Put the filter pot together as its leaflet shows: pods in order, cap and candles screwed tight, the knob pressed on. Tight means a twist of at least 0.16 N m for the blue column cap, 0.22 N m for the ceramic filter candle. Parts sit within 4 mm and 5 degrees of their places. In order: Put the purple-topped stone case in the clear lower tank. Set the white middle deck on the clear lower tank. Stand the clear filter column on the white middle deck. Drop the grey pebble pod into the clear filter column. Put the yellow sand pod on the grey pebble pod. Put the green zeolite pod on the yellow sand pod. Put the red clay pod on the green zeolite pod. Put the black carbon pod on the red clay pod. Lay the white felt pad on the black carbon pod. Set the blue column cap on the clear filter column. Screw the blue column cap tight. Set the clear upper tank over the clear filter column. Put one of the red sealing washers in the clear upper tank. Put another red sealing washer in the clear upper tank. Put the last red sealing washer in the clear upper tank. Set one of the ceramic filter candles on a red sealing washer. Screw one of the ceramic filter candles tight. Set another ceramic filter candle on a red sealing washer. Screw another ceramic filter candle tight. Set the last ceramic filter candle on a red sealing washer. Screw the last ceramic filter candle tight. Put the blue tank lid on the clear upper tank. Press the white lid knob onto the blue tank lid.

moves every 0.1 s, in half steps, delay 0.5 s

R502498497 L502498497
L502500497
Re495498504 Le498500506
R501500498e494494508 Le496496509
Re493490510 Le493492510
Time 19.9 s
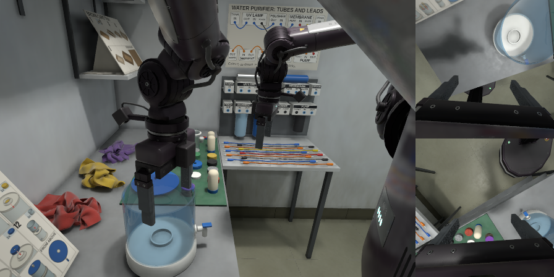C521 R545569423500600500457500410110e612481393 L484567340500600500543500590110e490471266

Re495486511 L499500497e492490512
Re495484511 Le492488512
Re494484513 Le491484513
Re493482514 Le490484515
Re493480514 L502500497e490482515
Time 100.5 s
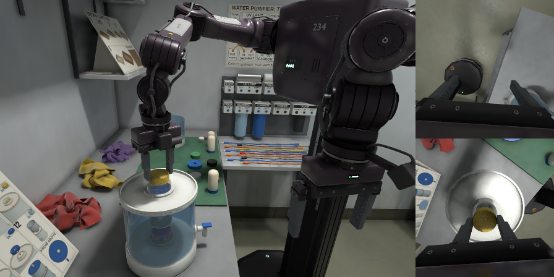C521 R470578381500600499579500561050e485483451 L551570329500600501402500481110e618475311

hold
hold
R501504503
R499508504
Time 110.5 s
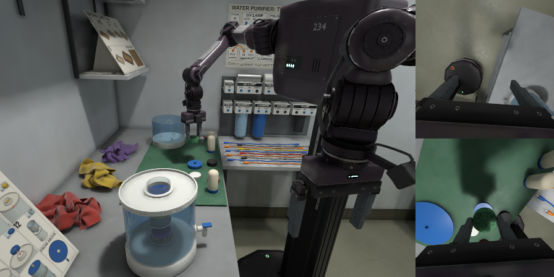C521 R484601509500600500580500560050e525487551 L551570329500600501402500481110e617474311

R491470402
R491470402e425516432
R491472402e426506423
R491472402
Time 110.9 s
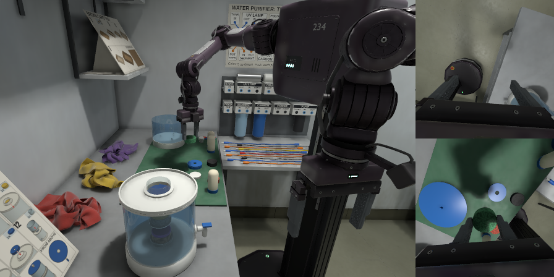C521 R482594487500600500580500560050e512492545 L551570329500600501402500481110e617474311

R493474401e435494410
R492474398e440478403
R493476401e448464399
R493478401e459454397
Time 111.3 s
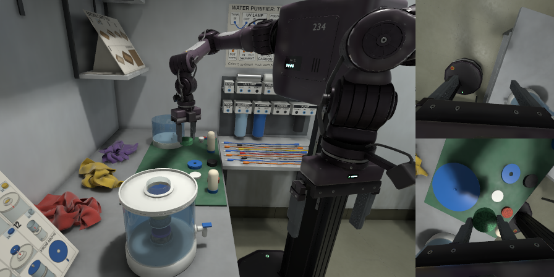C521 R479587466500600500580500560050e496495531 L551570329500600501402500481110e618474311

R490478401e469448389
R490478401500498500500e480446387
R490480401e489464396
R491484402e497488398
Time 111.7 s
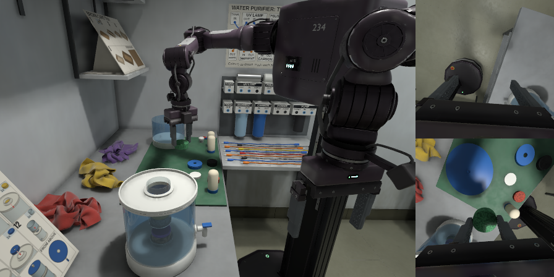C521 R477582443500600500580500560050e483491510 L551570329500600501402500481110e618474311

R493486401e504488399
R491488400e514482391
R489490403e519492397
R491496410e522508406
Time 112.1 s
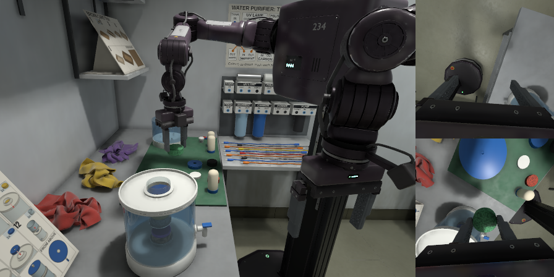C521 R474578421500600501579499561050e478481486 L551570329500600501402500481110e618474311

R494502421e526514416
R494510445
R497514469
R500510490
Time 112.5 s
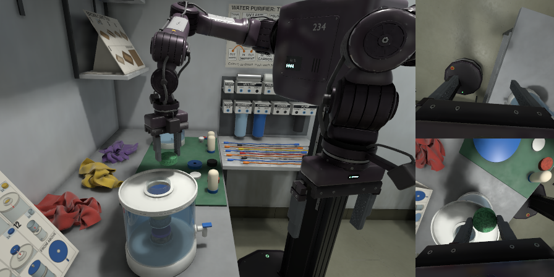C521 R472575398500600501579499561050e481478464 L551570329500600501402500481110e618474311

R500502500
hold
hold
hold
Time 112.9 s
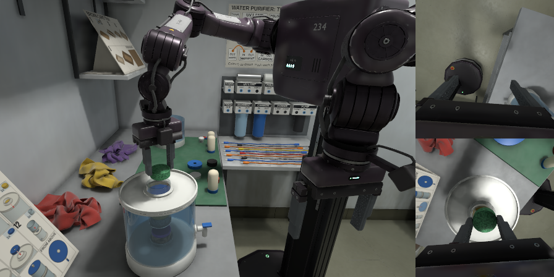C521 R470576382500600501579499561050e485481450 L551570329500600501402500481110e618474311

hold
R500498507
hold
R500498507
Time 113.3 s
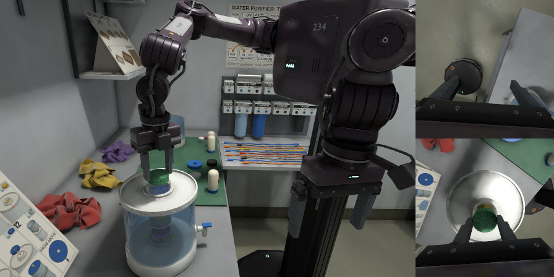C521 R470577381500600500579500561050e485481450 L551570329500600501402500481110e618474311

hold
hold
hold
R502504504
